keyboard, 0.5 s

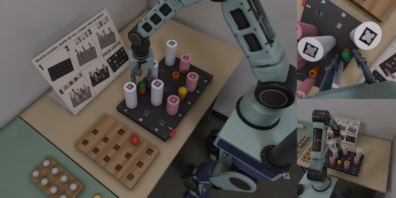R -28 828 654, 0 100 0, -99 0 -16, 50. Camera 929, 0 82 57, 100 0 0

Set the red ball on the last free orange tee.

> a1 r85 s7 q1
